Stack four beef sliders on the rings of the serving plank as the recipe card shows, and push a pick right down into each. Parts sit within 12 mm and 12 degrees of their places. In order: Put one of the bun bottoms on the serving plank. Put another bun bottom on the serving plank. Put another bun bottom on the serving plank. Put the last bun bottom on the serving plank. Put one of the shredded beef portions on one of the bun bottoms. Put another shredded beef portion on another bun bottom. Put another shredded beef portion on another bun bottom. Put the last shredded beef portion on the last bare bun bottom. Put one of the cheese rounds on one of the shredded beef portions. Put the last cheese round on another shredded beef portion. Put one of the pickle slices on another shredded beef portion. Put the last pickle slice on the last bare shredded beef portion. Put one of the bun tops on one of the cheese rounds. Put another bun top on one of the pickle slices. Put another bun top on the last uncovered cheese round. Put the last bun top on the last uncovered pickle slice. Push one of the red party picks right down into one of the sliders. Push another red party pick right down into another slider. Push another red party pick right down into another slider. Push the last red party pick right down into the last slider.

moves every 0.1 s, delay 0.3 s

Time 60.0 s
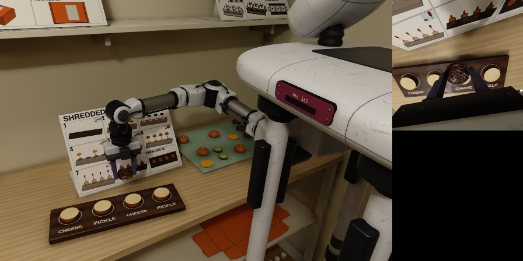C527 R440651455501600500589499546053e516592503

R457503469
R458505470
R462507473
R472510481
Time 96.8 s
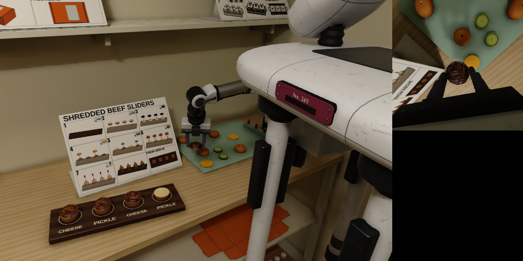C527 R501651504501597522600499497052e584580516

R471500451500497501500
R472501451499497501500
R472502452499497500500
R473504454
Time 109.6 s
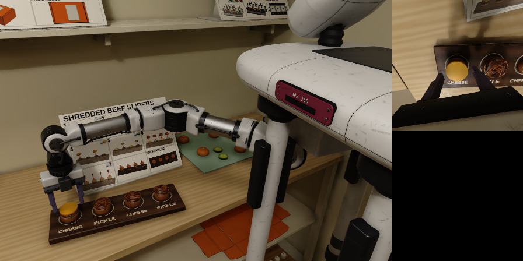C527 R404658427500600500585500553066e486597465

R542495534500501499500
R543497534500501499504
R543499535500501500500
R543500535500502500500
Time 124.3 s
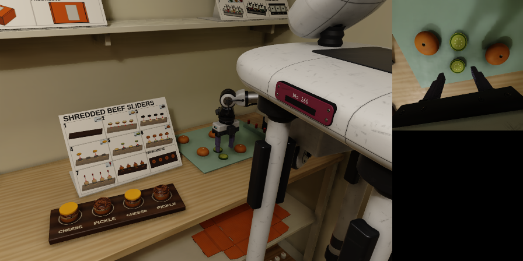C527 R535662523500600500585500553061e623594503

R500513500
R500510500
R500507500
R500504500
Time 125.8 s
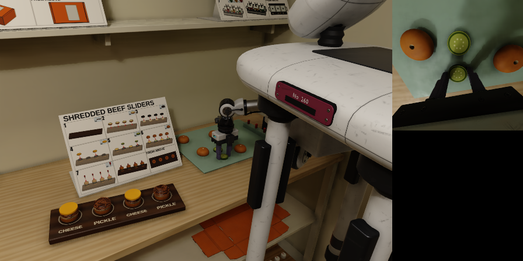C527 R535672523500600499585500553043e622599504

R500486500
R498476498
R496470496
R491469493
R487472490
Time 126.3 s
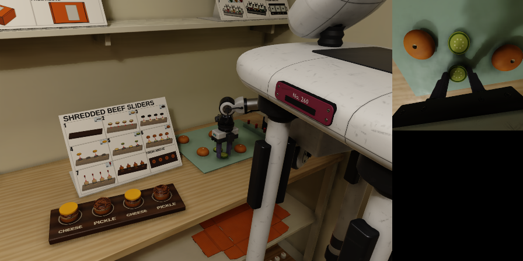C527 R535670523500600500585500553042e622597504

R482476487
R479480484
R474485480
R470489478
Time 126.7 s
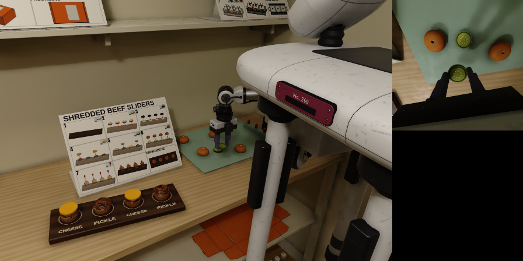C527 R532657520500600500585500553042e620591504

R467492475
R465495473
R461498470
R458500468
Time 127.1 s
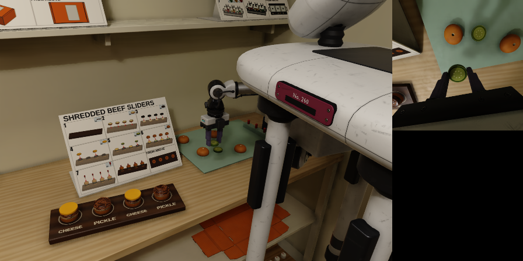C527 R521650512500600500585500553042e611586508

R457500467
R457500467
R456500467
R456500467
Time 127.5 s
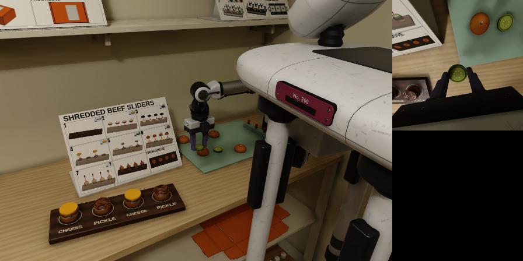C527 R505648499501600500585500553042e593583515

R457500467
R457500467
R457499466
R457500466
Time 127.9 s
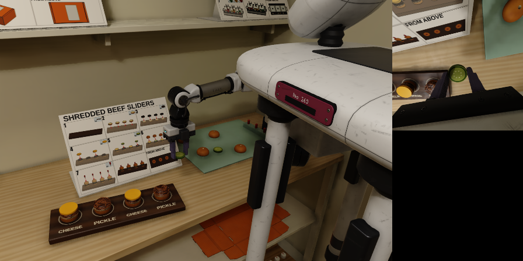C527 R486648484501600500585499552042e569581518

R457500467
R457500467
R457500467
R457500467499500501500
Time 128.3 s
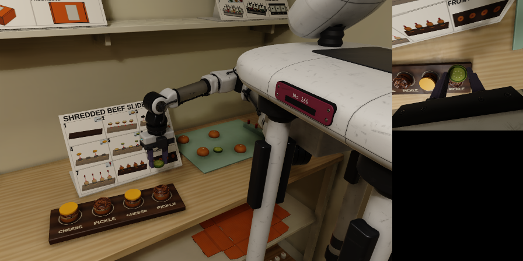C527 R467648468501600500585499552042e544580514

R457501467
R458502468
R459504469
R463507472500500500500
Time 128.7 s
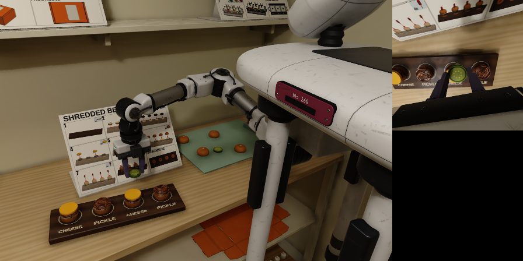C527 R449648453501600500585500552042e523582504

R473510480
R483511488
R492508496
hold
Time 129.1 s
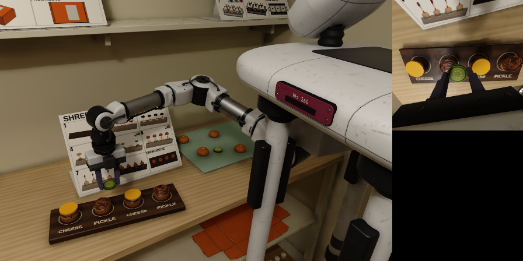C527 R431650439501600500585499552042e505585491

hold
hold
R501506500
R501512500
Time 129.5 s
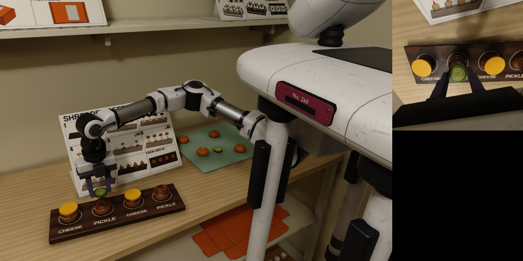C527 R427653436501600500585500552042e501588487

R501514500
R500513500
R500511500
R500508500
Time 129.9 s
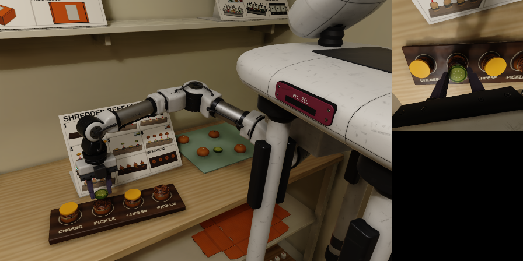C527 R427656436501600500585500552042e501589487

R500505500
R500503500500500500514
R500502500
hold
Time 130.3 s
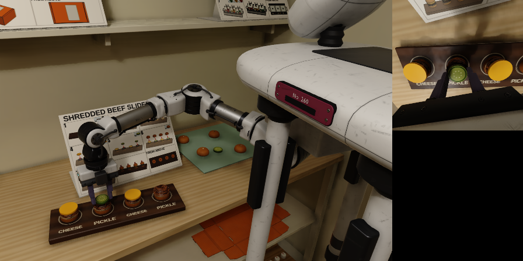C527 R427661436501600500585500552042e500591487

hold
hold
hold
hold
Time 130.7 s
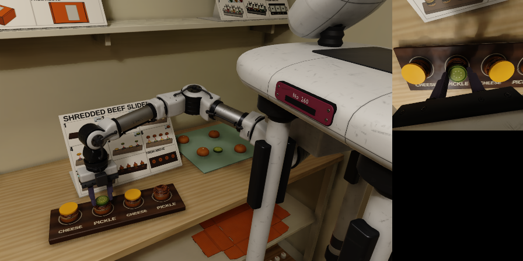C527 R427662436501600500585500552048e500592487

hold
R501492501
R503484503
R510482509
R518485517e520485516
R528489526500499500500
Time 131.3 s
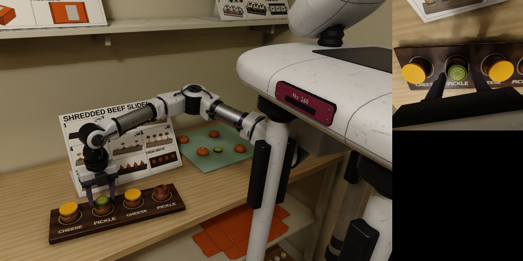C527 R427660436501600500585500552056e501591488

R535491533
R538495536500498500500
R539498537500497500504
R540499538500496499500
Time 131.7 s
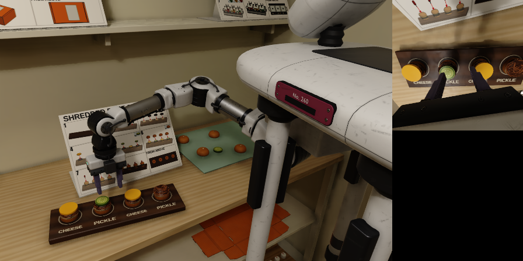C527 R435654443500600500585500553056e509585495

R541500538500496499500
R540501538500497500500
R540500538500497500504
R540500538500496499500
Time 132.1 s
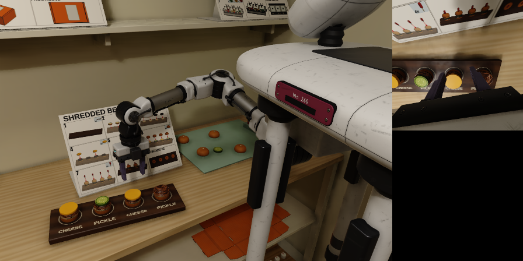C527 R451652460500600500583500557056e528583508

R540500538500496499497
R540500538500497499500
R540500538500497500500
R540501538501496500500
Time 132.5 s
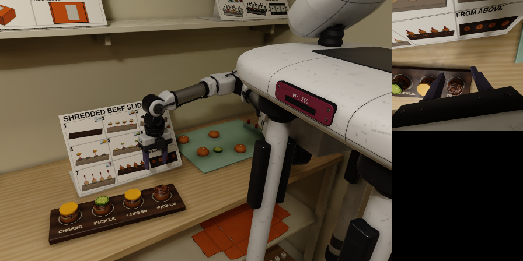C527 R469652477500600500579500561061e550583516

R540501538501496499500
R540500538500497499500
R540500538500497500500
R540500538500497500505
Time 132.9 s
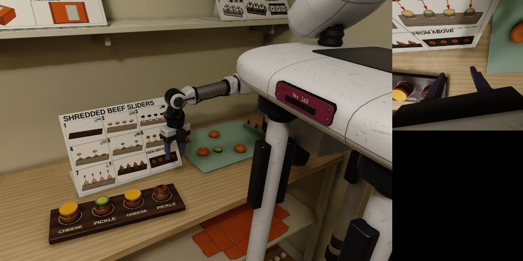C527 R486652494499600500576501565058e573584518

R540500538500497499500
R540501538501496499500
R540503537501496500503
R538505536500497500500
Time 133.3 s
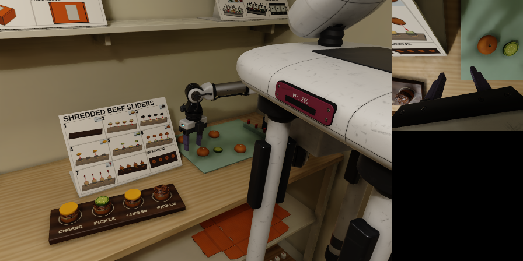C527 R503652511500600499572501569058e593586516

R535508533500498499500
R529512528
R523515522501499500500
R515517514
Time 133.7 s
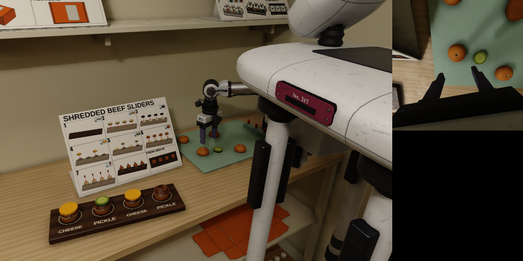C527 R520654528500600499568501573061e608589511

R508516507
R504511503
R501504501
hold
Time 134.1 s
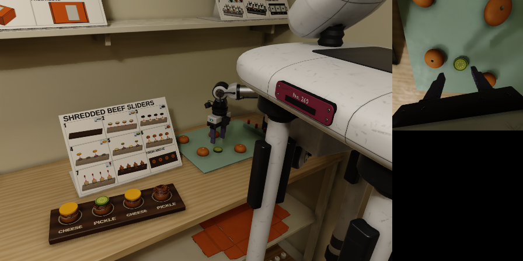C527 R530660538500600500567500574061e615593508

hold
hold
R500507500
R500514501
R500517501
